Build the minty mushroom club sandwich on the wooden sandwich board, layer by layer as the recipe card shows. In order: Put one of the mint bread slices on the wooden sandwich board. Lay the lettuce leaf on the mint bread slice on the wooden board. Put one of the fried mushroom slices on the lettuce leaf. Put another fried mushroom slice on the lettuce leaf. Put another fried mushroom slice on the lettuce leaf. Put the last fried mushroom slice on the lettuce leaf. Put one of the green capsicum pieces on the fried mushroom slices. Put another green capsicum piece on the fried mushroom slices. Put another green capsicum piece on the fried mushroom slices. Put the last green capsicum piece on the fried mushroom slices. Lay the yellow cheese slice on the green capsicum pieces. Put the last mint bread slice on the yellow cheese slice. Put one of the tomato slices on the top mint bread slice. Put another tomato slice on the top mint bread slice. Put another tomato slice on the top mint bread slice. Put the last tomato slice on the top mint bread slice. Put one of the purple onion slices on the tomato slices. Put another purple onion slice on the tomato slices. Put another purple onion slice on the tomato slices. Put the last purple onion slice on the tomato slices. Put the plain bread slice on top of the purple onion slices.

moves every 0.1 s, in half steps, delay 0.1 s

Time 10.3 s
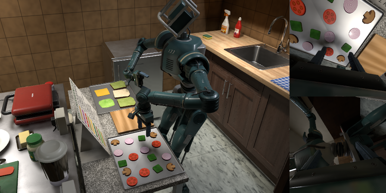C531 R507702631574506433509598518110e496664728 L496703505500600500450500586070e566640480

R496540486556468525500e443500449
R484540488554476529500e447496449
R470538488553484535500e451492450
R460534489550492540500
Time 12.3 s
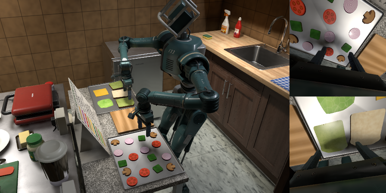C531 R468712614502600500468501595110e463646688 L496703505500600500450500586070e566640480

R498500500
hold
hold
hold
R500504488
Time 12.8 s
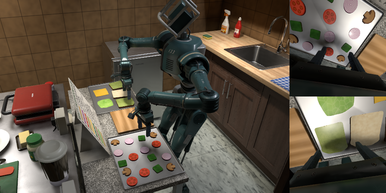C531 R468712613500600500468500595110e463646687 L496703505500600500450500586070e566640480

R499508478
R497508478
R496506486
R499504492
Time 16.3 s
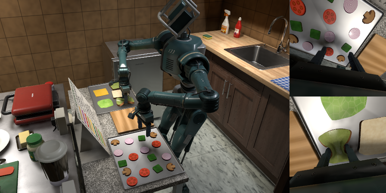C531 R465721608500600500468500595045e463650681 L496703505500600500450500586070e566640480

R500500500500500500490
R500502500500500500490
R500502500500500500490
R500500500500500500490
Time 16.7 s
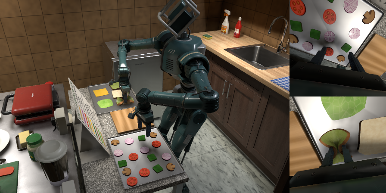C531 R464721608500600500468500595026e463650681 L496703505500600500450500586070e566640480

R500500500500500500490
R500500502500500500492
R500502502
hold
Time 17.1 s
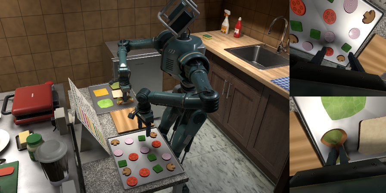C531 R465720608500600500468500595011e463650681 L496703505500600500450500586070e566640480

hold
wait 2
R500500500
R500492500
R500484500
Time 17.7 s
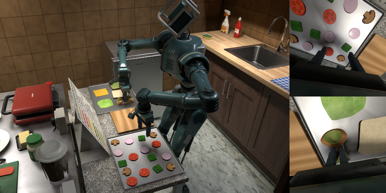C531 R465720608500600500468500595011e463650682 L496703505500600500450500586070e566640480

R500474500
R500470500
R500468500
R502472500
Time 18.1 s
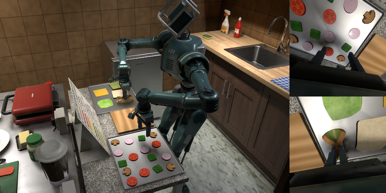C531 R465715608500600500468500595011e462648682 L496703505500600500450500586070e566640480

R502482500
R500492500
hold
hold
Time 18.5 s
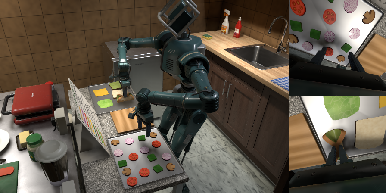C531 R465712608500600500468500595011e462646682 L496703505500600500450500586070e566640480

R505492479
R510484454
R515482431500498500500
R518484419
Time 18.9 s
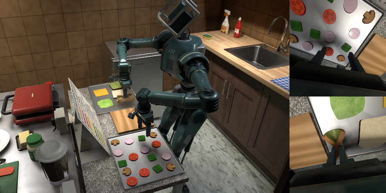C531 R466710602500600500468500595011e462645678 L496703505500600500450500586070e566640480

R520488409e498490409
R522492404e505496400
R524494404e511500404
R524496408
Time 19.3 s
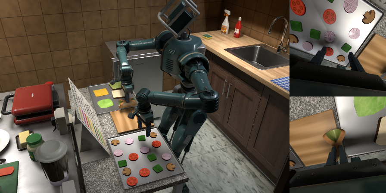C531 R471708583500600500467500594011e461644659 L496703505500600500450500586070e566640480

R523498412
R520500421
R516504441
R511510462
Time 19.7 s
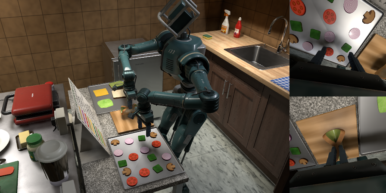C531 R475707565500600500467500594011e466645641 L496703505500600500450500586070e566640480

R504512481
R501512494
R500508500
R500506500500498500500
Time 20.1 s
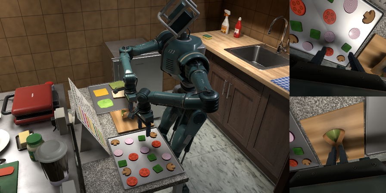C531 R477710562500600500467500594011e468646636 L496703505500600500450500586070e566640480

R498502500
hold
hold
R498514500
R498526500500500500514
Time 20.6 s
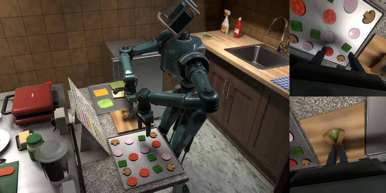C531 R476710562500600500466500594011e468647636 L496703505500600500450500586070e566640480

R500526500
R502518498500500500525
R502512500
R500510500500500500522
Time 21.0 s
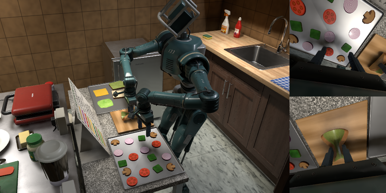C531 R476715562500600500466500594033e469649636 L496703505500600500450500586070e566640480

R500508502
R500506500500500500520
R500506500
R500506500500500500519
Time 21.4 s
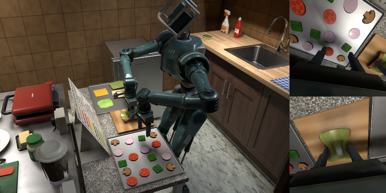C531 R476716562500600500466500594064e469650636 L496703505500600500450500586070e566640480

R500504500
R500504500500500500520
R500504498
R500506498500500500519
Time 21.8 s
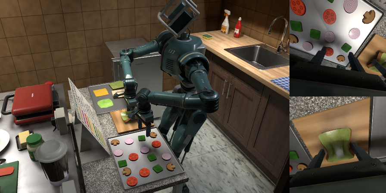C531 R476717562500600500466500594091e469650636 L496703505500600500450500586070e566640480

hold
hold
hold
hold
hold
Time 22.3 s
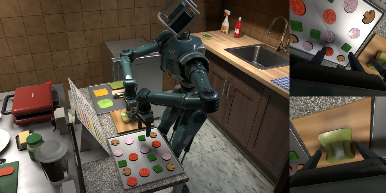C531 R476718562500600500466500594110e469651635 L496703505500600500450500586070e566640480

R500488500 L483502526507502505500
R500478502 L465504555515504508500
R491470509500508500500 L448506580520504512500
R481470521500520500500 L437506591524504513470e442502504
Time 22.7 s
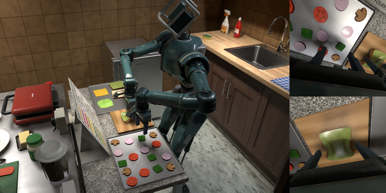C531 R476715562500600500467500594110e469650635 L492703513496600507451492587070e563640480

R461476541500536500500 L434504597526506515500e440500506
R445488560500552500500 L434500599526506515500
R437494571500562500500 L434502599526504515500
R439494573500564500500 L434504599528504514500
